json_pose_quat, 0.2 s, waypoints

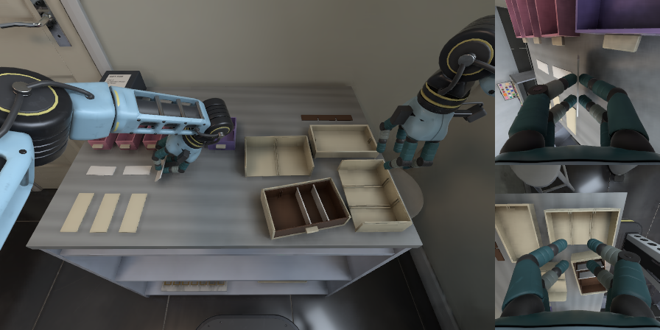R 437 -305 159, 0 0 -100, -100 0 0, 27, tips 18 -22 131, 19 22 131, -19 22 131, -19 -22 131. L 518 224 31, 1 70 -71, -1 -71 -70, 1, tips 19 9 131, 19 -8 131, -19 -8 131, -19 9 131. Base. Head 0 53. Camera 128 -1 535, 60 0 -80, 0 -100 0
{"right": {"position": [0.437, -0.305, 0.159], "rotation": [0.001, -0.708, 0.706, 0.002], "gripper": 0.027, "thumb": [0.018, -0.022, 0.131], "index": [0.019, 0.022, 0.131], "middle": [-0.019, 0.022, 0.131], "ring": [-0.019, -0.022, 0.131]}, "left": {"position": [0.518, 0.224, 0.031], "rotation": [0.380, -0.925, 0.005, -0.003], "gripper": 0.001, "thumb": [0.019, 0.009, 0.131], "index": [0.019, -0.008, 0.131], "middle": [-0.019, -0.008, 0.131], "ring": [-0.019, 0.009, 0.131]}, "base": [0.000, 0.000, 0.000], "head": [-0.001, 0.920]}

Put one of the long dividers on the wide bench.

{"right": {"rotation": [0.000, -0.708, 0.706, 0.001]}, "left": {"position": [0.518, 0.218, 0.038], "gripper": 0.014, "thumb": [0.019, 0.016, 0.131], "index": [0.019, -0.016, 0.131], "middle": [-0.019, -0.016, 0.131], "ring": [-0.019, 0.016, 0.131]}}
